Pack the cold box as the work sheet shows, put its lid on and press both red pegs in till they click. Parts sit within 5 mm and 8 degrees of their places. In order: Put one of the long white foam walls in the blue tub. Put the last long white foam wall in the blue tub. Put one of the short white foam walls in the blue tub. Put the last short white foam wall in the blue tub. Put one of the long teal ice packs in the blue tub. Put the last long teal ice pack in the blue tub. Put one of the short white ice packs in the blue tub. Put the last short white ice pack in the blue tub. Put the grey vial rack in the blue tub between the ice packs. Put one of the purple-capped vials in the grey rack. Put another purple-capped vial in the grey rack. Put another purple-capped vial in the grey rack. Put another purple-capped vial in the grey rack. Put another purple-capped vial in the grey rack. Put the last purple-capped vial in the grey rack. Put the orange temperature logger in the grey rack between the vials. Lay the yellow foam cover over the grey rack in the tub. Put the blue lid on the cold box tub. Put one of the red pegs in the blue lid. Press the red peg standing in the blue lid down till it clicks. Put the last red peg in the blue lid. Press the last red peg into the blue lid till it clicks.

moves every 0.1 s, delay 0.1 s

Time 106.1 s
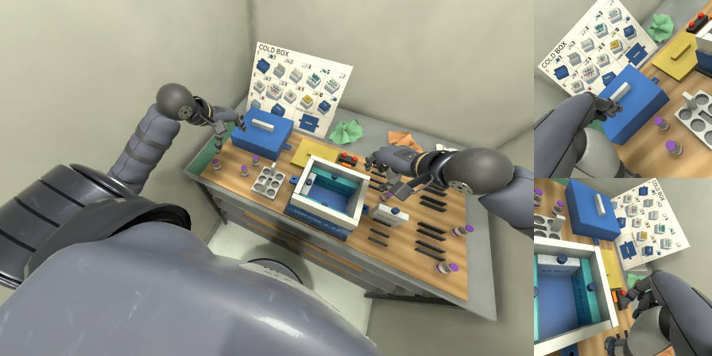C561 R579608316513599507460499591030t515516625i515578626m507543574r490540566l478539560e634561226 L472612356500600500439500421096t515512623i521394624m504394625r487393622l472396602e404606296

R541509485503482495500
R538513486503482495500
R533518487504482495500
R526524489504482495500
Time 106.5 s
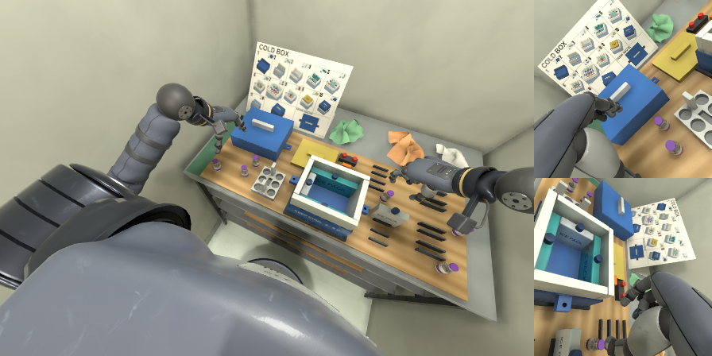C561 R595612311517598514439499580030t515516625i515578626m507543574r490540566l478539560e635558214 L472612356500600500439500421096t515512623i521394624m504394625r487393622l472396602e404606296

R520529491504482495500
R513535493505482495500
R508538495505482496500
R503535498504485497500
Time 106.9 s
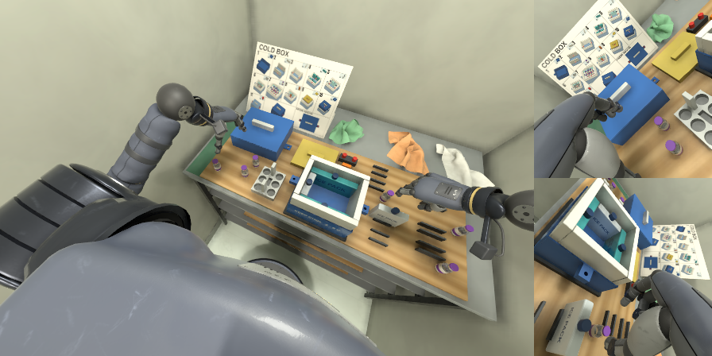C561 R604625307519595525420499560030t515516625i515578626m507543574r490540566l478539560e634560208 L472612356500600500439500421096t515512623i521394624m504394625r487393622l472396602e404606296

R501528500503489497500
R500515500502494498500e500503504
hold
hold
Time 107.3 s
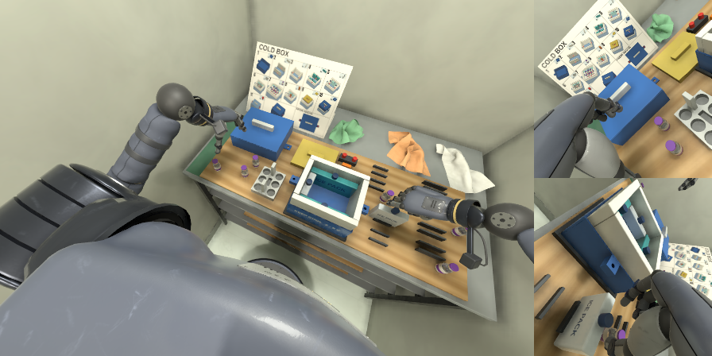C561 R605637306517593533411500546030t515516625i515578626m507543574r490540566l478539560e633564209 L472612356500600500439500421096t515512623i521394624m504394625r487393622l472396602e404606296

hold
hold
Lr500502500
Li501500500m501500500r500520501l501508504
Li502500500r501551487l503537506
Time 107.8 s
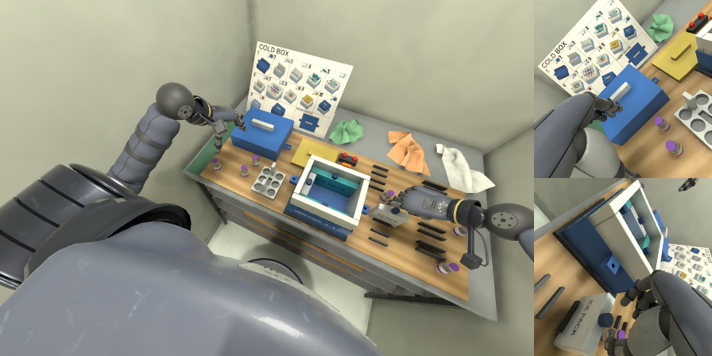C561 R605636306517593533411500546030t515516625i515578626m507543574r490540566l478539560e633563209 L472612356500600500439500421096t515512623i521394624m504394625r487395622l472396602e404606296

Li502500500m502500500r502562457l507561486
Lr502541448l506553460
Lr502515463l505526456
Lr501501487l500504474
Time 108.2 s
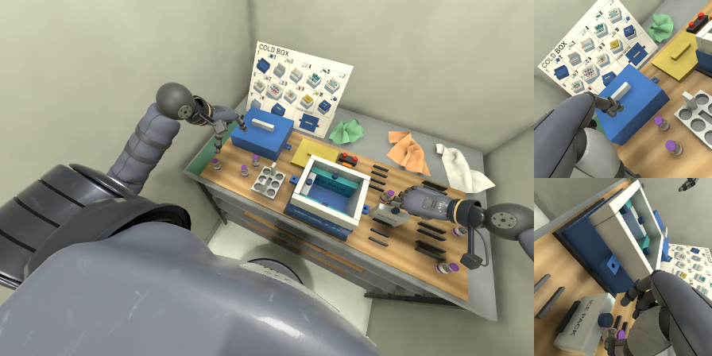C561 R605636306517593533411500546030t515516625i515578626m507543574r490540566l478539560e633563209 L472612356500600500439500421096t515512623i523394624m506394625r489460576l479461579e404606296

Ll500500492
R500502500500499500500t500505500i500496500 Lr500500498
R499508500i500495500 Lr500500496l500499496
R499514500t500505500i500495500 Lr500500498l501500498
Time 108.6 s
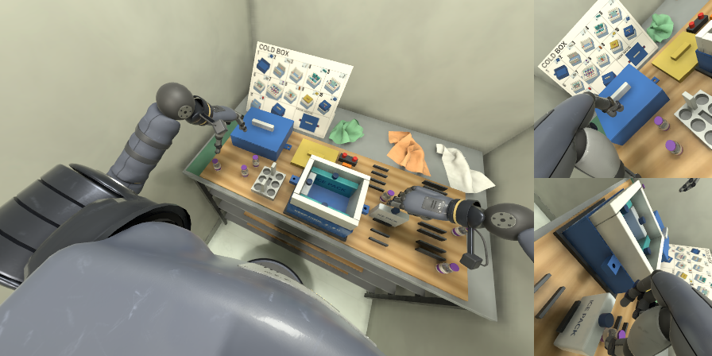C561 R605638306517593533411500545025t515519625i515574626m507543574r490540566l478539560e633564210 L472612356500600500439500421096t515512623i523394624m506394625r490460568l479462562e404606296

R500513500t500505500i500495500 Lr500500498l500500498
R500509500t500505500i500495500 Ll500500499
Rt500505500i500494500
R499501500t500505500i500494500
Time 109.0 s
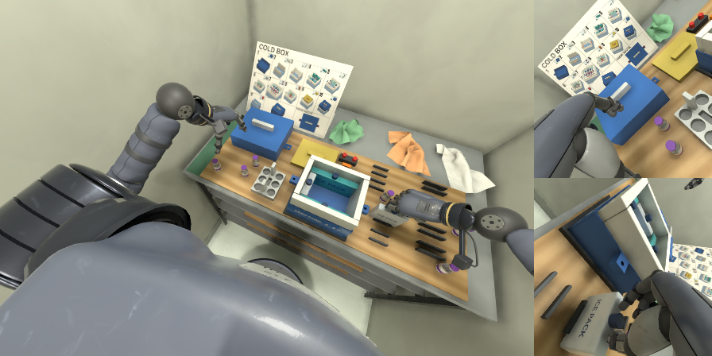C561 R605642306517593533411500545018t515524625i515569626m507543574r490540566l478539560e633566211 L472612356500600500439500421096t515512623i523394624m506394625r490460566l479461560e404606296

Rt500505500i500494500
Rt500505500i500494500
Rt500505500i500494500
Rt500500499i501494500
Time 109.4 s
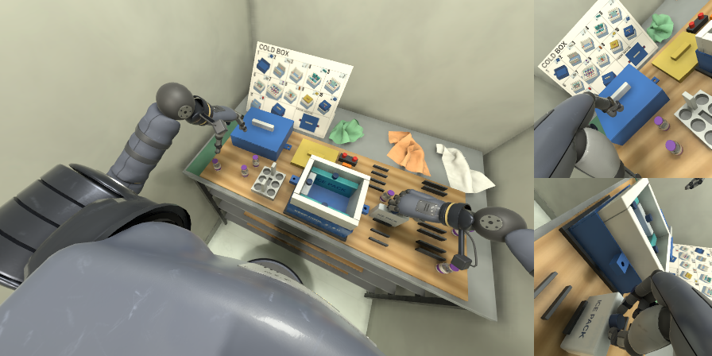C561 R605642306517593533411500545010t515528625i515562626m507543574r490540566l478539560e633566211 L472612356500600500439500421096t515512623i523394624m506394625r490460566l479461560e404606296

Rt500505499i500495499
Rt501512497i502489496m500500498r500500498l501500498
R501499500t502520494i503484493m500500497r500500497 L500498500500501500500t500496501i500507501m500504500
R500489500500502500500t501516495i502487495m500500497l501500497 L500490499500505500500t500488501i500515501m500512500
R499476501500505500500t500510497i501492497m500500497r500500497 L501482499501509501500i501514501m500512500
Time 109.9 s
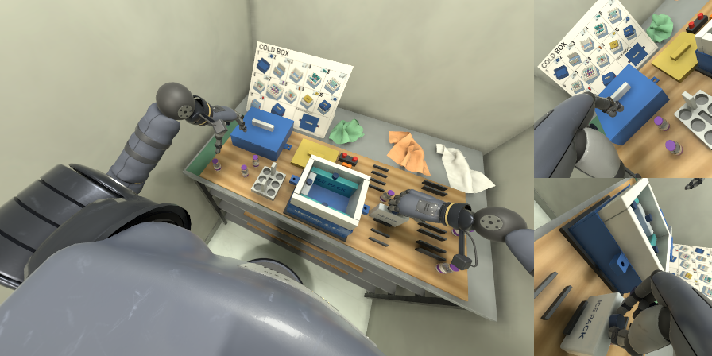C561 R605641306517593533411500546007t515530624i516560625m507544572r490540564l479539558e633565210 L472611356500600500438500422096t515510624i523399625m506396625r490460566l479461560e404605298

R498468501500511499500t500511497i501490497m500500497r500500497l500500498 L502477497501513501500t500487500i501511500m500512500
R498464501499516499500t501510498m500500497r500500497l500500498 L504477495501517501500t500488500i500511500m500512500
R498464501499518499500t501512497i502488496m500500497r500500497l500500498 L507482493502518501500t500487500i500511500m500512500
R497466501499519499500t501514496i502486495m500500497l500501498 L511488491502518501500t500487500i500511500m500512500
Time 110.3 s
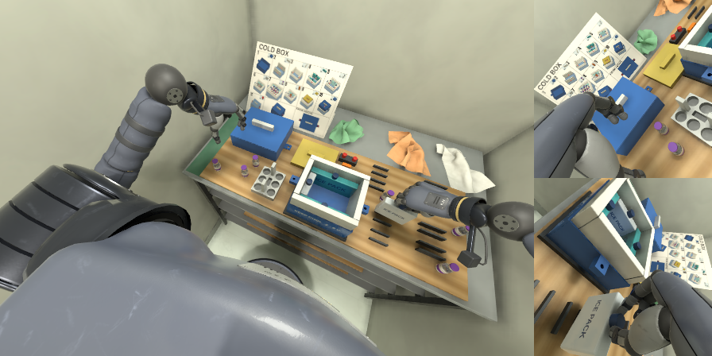C561 R604629307523593529419501558007t515530624i515561626m507544569r490540561l479540555e634561208 L474603355498600502425500434068t515495624i524414626m506411625r490460566l479461560e402601303

R493469502499519499500t501516495i502484494m500500497r500501497l500501498 L515494488501518501500t500489500i500505500m500512500
R489471504499519499500t502518495i503483494m500500497l500501498 L517500486501517501500t500497500i500505500m500505500
R484474507499520499500t502519494i503481493m500500497l500501498 L520508483501517501500t500498500m500504500
R480477508498520499500m500501498r499501499 L523513481502518500500t500501500i500501500m500501500
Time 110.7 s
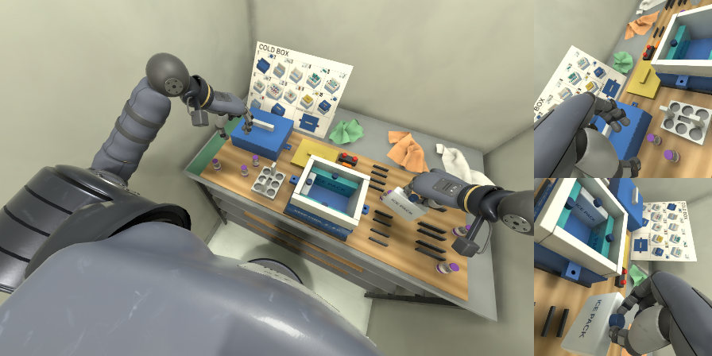C561 R601614308532593519442504581007t515530624i516560625m507544565r491541557l479541552e634559210 L480600349497600505408499460043t515483624i524425626m506425625r490460566l479461560e404598309

R476480509498519500500l500501499e500503535 L524516480502518500500t500491499i499504499m500505499r500499499l500500499e511510498
R473481510499519500500r499501499e498503542 L523517480502517500500t500498500i500501500m500501500r500499500e511511497
R471483510499519499500 L521519482502517500500t500493499i500505499m500504499r500500499e509509497
R469484510499519499500 L517522485501518500500t500502500i500499500m500499500r500500501e506508496
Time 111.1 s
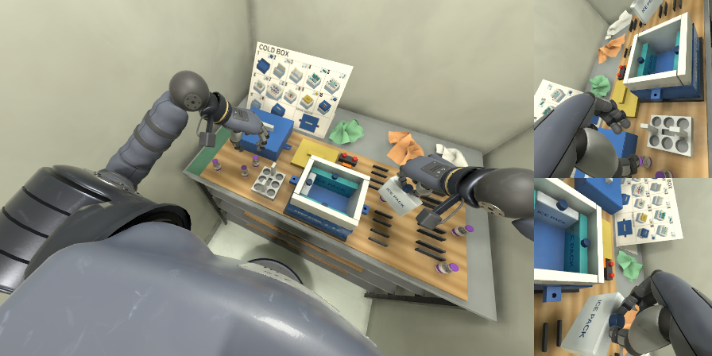C561 R592607311536593508464506593007t515530624i515560625m507545563r490542556l478542551e634560222 L490607341498600509402499483035t515478624i523428625m506428625r490460566l478461559e407602308

R469483510499519499500 L514524488501518499500e504508494
R470484510498519500500 L511526490502518499500
R472487510498519500500 L508529493502518499500
R474491508498519500500 L505531495502517499500
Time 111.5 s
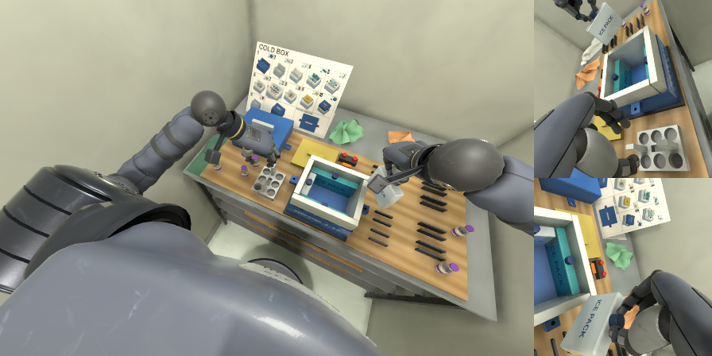C561 R579600315537593496492507599007t515530624i515560625m507545563r490542556l478542551e628562246 L497617336501599512401500510037t515479624i523427625m506427625r490460566l478461559e409605306

R478497507498519500500e478491541 L501533497502517499500
R481504506498519500500e479482536 L499533499502517499500
R487510505498519500500e482484528 L498528500501514499500
R491516504498518500500e484488522 L499521499501510500500
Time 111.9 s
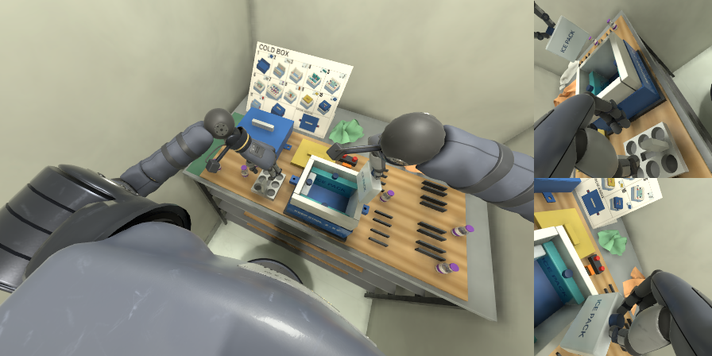C561 R569598318534593483521510597007t515530624i515560625m507545563r490542556l478542551e619558264 L498631335505599514407500536038t515480624i523427625m506427625r490460566l478461559e409606303

R496518503499515500500e489489515 L500510499501506500500
R499516502500511500500e492492510 L500502499
R500509500500506500500e496495505
hold
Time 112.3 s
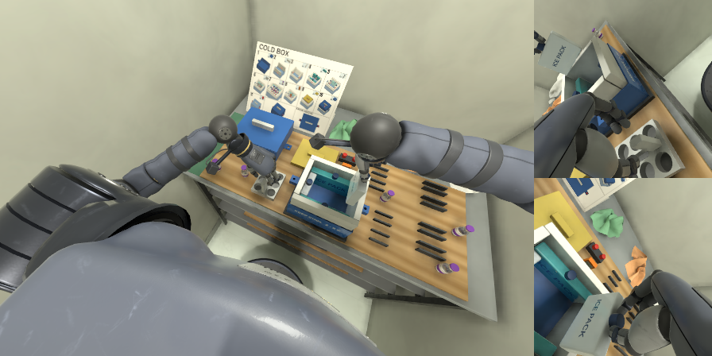C561 R566606319529592474543512589007t515530624i515560625m507545563r490542556l478542551e613554272 L498637335507599514411500546038t515480624i523427625m506427625r490460566l478461559e409606303

hold
hold
R502512501498500501500e500499500 L500508499
R504523501497500501500e500499500 L500516499
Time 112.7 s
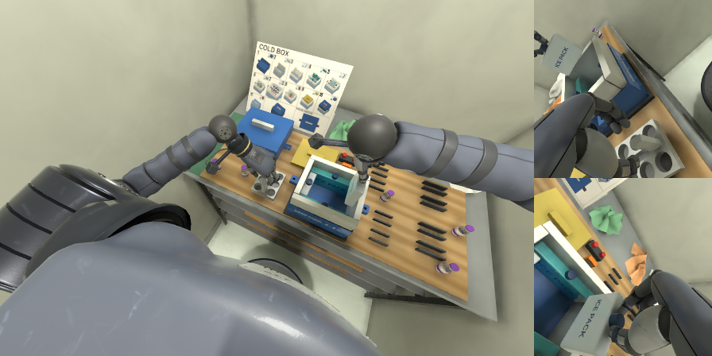C561 R566606319529592474544512589007t515530624i515560625m507545563r490542556l478542551e613553272 L498637335507599514411500545038t515480624i523427625m506427625r490460566l478461559e409606303

R504525501498500501500e499503500 L501517499
R504522501499500501500 L501514499
R504516501 L500509499
R504509502
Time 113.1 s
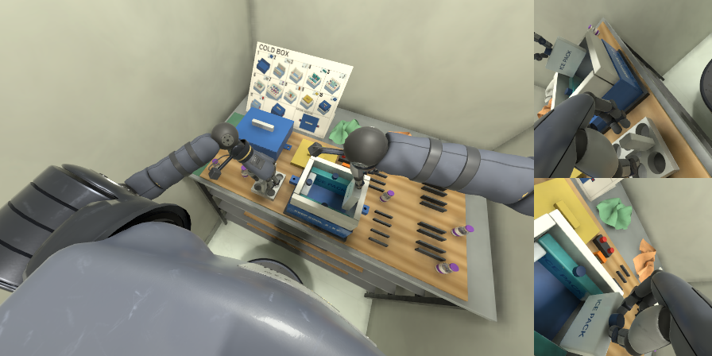C561 R568617319527592470545516588007t515530624i515560625m507545563r490542556l478542551e613555272 L498644334507599514411500545038t515480624i523427625m506427625r490460566l478461559e409608300

R501505499503500498500
R498504494507500496500
R496505492508500495500
R496508492507500495500
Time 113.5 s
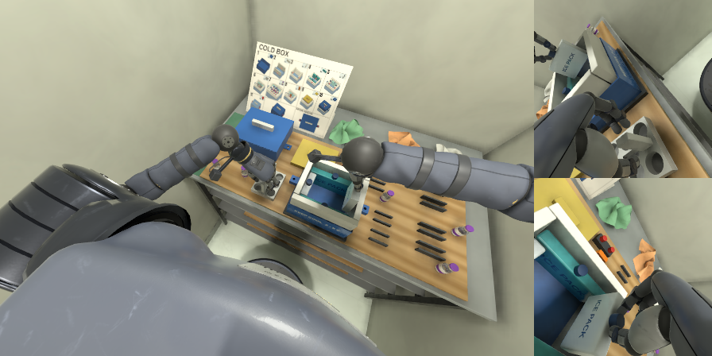C561 R568621319531592476545508589007t515530624i515560625m507545563r490542556l478542551e613558271 L498645334507599514411500545038t515480624i523427625m506427625r490460566l478461559e409608300

R496516494504500495500
R498524495501500495500e492511506
R500527497499500496500e492512505
R501526499499500496500e492513504
